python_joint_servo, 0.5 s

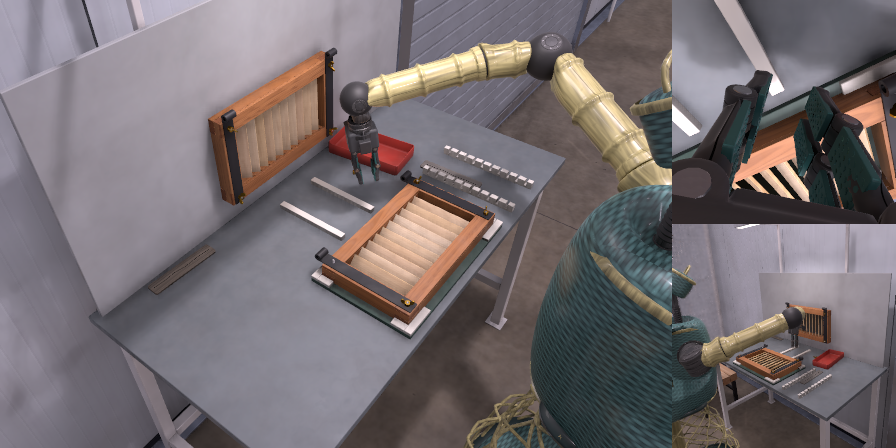R joints 109 20 67 84 -66 -85 -91, 796 -8 112, -13 -7 -99, -52 -84 13, 32. Torso joints 597. Base. Camera -108 895 1127, 55 -48 -69, -66 -75 0
arm.servo_j([1.908, 0.353, 1.177, 1.463, -1.146, -1.483, -1.589])
arm.gripper.move(0.032)
torso.move(0.597)
base.move(0.000, 0.000, 0.000)

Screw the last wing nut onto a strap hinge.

arm.servo_j([1.877, 0.366, 1.144, 1.260, -1.183, -1.409, -1.415])
